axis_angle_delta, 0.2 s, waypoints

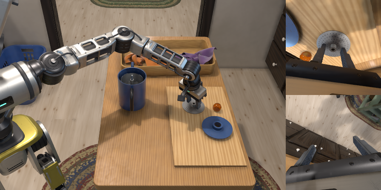R 377 -343 276, 0 0 -100, 0 100 0, 110. L 311 703 30, 1 26 -97, -100 2 0, 43. Base. Camera 853 -101 926, -54 50 -67, 67 74 2

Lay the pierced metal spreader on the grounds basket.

right position: 0.0 0.0 0.0
left position: -0.1 0.0 0.0; rotation: 0.38 0.93 0.00 0.5; gripper: 1.2
base: 0.0 0.0 0.0
